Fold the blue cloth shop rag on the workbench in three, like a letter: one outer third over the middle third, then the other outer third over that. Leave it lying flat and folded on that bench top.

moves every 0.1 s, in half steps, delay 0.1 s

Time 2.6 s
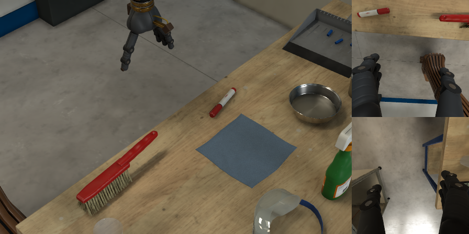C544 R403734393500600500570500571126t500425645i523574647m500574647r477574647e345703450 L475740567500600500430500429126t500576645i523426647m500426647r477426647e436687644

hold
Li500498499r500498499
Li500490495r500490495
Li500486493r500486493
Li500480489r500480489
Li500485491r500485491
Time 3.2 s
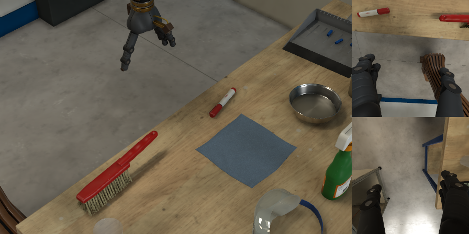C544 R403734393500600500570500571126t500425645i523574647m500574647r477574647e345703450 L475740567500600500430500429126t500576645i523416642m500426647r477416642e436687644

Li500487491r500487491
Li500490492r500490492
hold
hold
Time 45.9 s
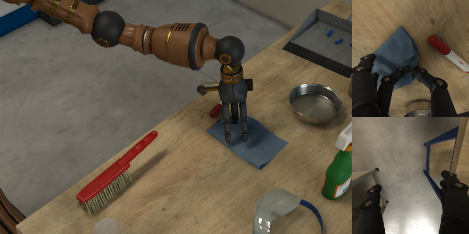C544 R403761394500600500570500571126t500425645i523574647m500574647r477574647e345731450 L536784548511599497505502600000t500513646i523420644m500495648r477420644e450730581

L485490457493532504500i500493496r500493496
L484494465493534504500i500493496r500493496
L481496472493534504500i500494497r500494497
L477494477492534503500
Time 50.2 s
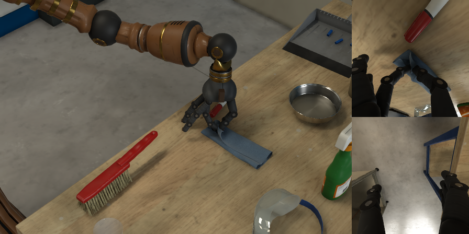C544 R403762394500600500570500571126t500425645i523574647m500574647r477574647e345731450 L524785544497597478600504503000t500513646i523410638m500495648r477409638e446735589

hold
L500500500
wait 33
L498500501i500499500
Lt500498499i500497498m500503498r500497498
L496502501t500507499i500492495m500490499r500492494
L493502500t500514499i500490492m500480499r500490492
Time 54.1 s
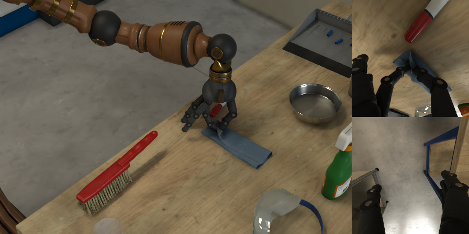C544 R403762393500600500570500571126t500425645i523574647m500574647r477574647e345731450 L524785544497598478600504503000t500513646i523409638m500495648r477409638e446735589

L488500501500502500500t500515499i500491493m500479499r500491492
L482498502500504500500t500511500m500485500r500494495
L477498501498506501500i500496496
L471500500498508501500
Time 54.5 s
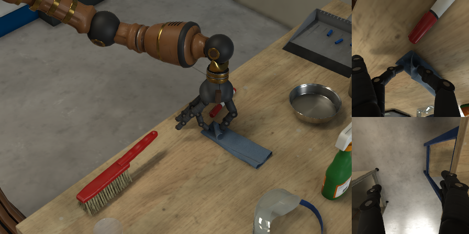C544 R403762393500600500570500571126t500425645i523574647m500574647r477574647e345731450 L521786544497598478600504502031t500525645i523400632m500476647r477399630e445737591

L465500502500508500500
L461500502500506500500i500496496
L463498503500506500500i500496496
L468498502500506500500
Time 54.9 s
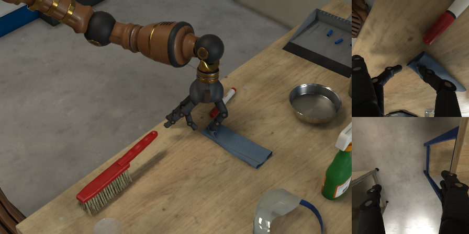C544 R403762393500600500570500571126t500425645i523574647m500574647r477574647e345731450 L514786544495597478600504497036t500528645i523401632m500474647r477397629e441741597

L476502500
L484506501499502503500
L491506501
L496506501500502500500
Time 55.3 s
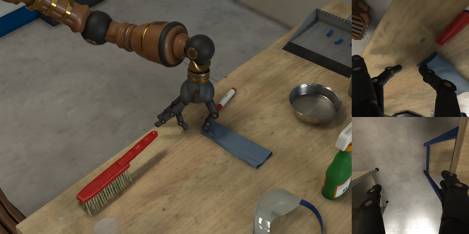C544 R403761394500600500570500571126t500425645i523574647m500574647r477574647e345731450 L508786544494597478600504494036t500528645i523400632m500474647r477397629e439743601

hold
hold
hold
L500490500
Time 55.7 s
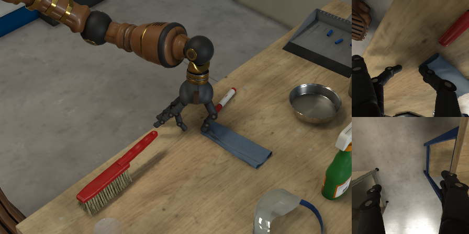C544 R403761394500600500570500571126t500425645i523574647m500574647r477574647e345731450 L508787544494597478600504493036t500528645i523401632m500474647r477397629e439743601

L500478500
L503462501
L507446500
L513430501
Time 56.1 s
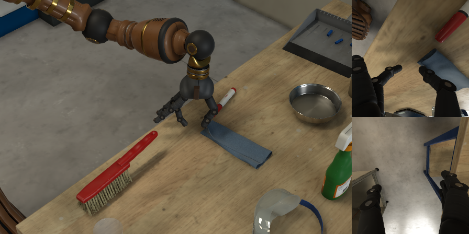C544 R403762394500600500570500571126t500425645i523574647m500574647r477574647e345731450 L508781544494597478600504493036t500528645i523401632m500474647r477397629e440742602

L516422502
L514426500
L514434500
L510444500
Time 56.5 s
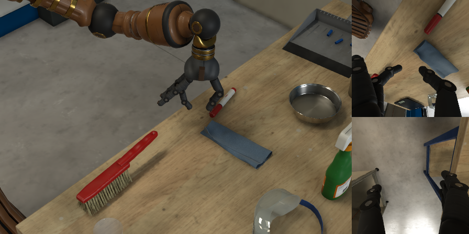C544 R403762393500600500570500571126t500425645i523574647m500574647r477574647e345731450 L511765544494597478600504493036t500528645i523401632m500474647r477397629e445736600

L504456499
L502476499
hold
hold
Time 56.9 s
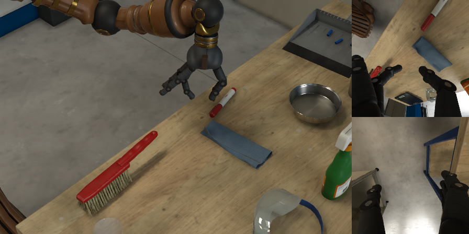C544 R403762393500600500570500571126t500425645i523574647m500574647r477574647e345731450 L513757544494597478600504493036t500528645i523401632m500474647r477397629e448732598

L505520504
L511544505
L515564504499500498500
L516574506
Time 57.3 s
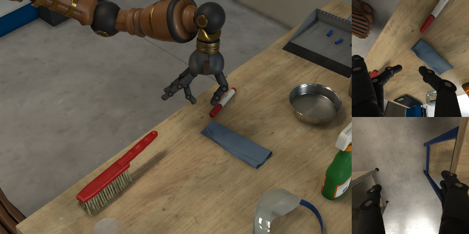C544 R403762394500600500570500571126t500425645i523574647m500574647r477574647e345731450 L514764545494597478600504493036t500528645i523401632m500474647r477397629e447733598

L511572505499502496500
L502566503
L497554502
L492542503501500497500
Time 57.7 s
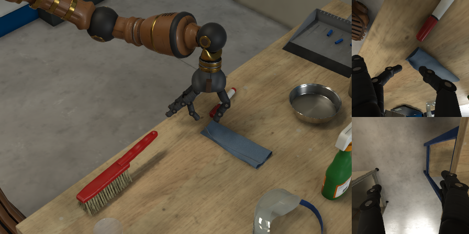C544 R403762394500600500570500571126t500425645i523574647m500574647r477574647e345731450 L516780546496597478600503492036t500528645i523401632m500474647r477397629e444737598

L488530501
L483520500
L480510499
L481508501
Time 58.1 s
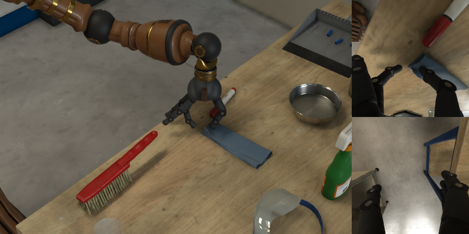C544 R403762393500600500570500571126t500425645i523574647m500574647r477574647e345731450 L513786546497598478600501492036t500528645i523401632m500474647r477397629e441740599

L486506500
L488506501
hold
L498502501
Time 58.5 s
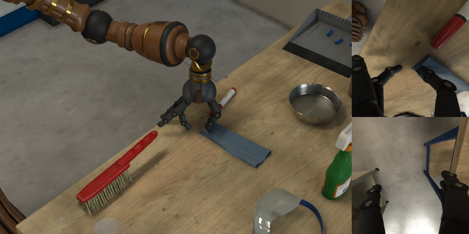C544 R403762394500600500570500571126t500425645i523574647m500574647r477574647e345731450 L510787546497598478600501492036t500528645i523401632m500474647r477397629e439742602

hold
hold
L498490501
L500478500t500499500
L504462499
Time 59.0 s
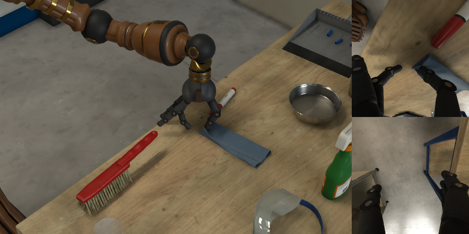C544 R403762393500600500570500571126t500425645i523574647m500574647r477574647e345731450 L510786546497598478600501492036t500528645i523401632m500474647r477397629e439742602

L507446500
L512430499
L514422500
L516424502
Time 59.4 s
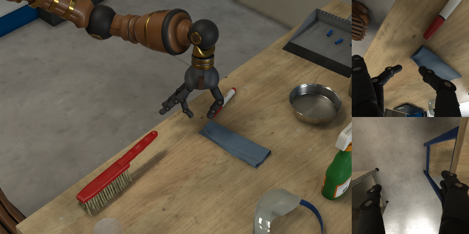C544 R403762394500600500570500571126t500425645i523574647m500574647r477574647e345731450 L512773546497598478600501492035t500527645i523401632m500474647r477397629e442738602

L514434500
L509446499
L506456501
L503476501
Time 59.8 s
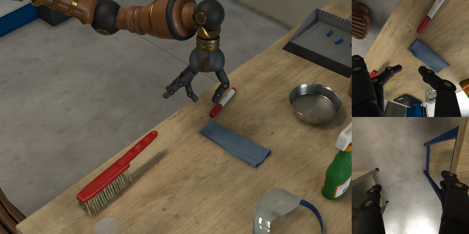C544 R403762393500600500570500571126t500425645i523574647m500574647r477574647e345731450 L515760546497598478600501492035t500527645i523401632m500474647r477397629e447733599

L500492500
hold
hold
hold
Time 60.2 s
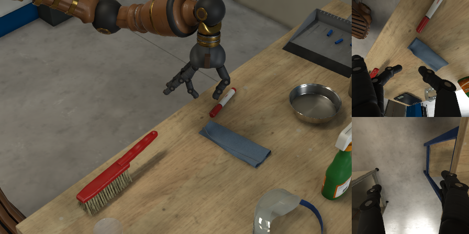C544 R403762394500600500570500571126t500425645i523574647m500574647r477574647e345731450 L515758546497598478600501492035t500527645i523401632m500474647r477397629e448731599

hold
hold
hold
hold
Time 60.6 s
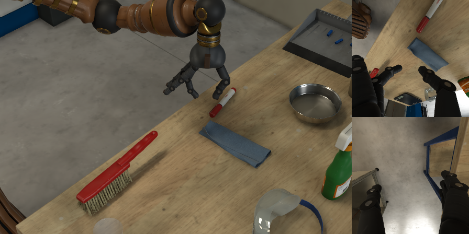C544 R403762393500600500570500571126t500425645i523574647m500574647r477574647e345731450 L515758546497598478600501492035t500527645i523401632m500474647r477397629e448731599

done
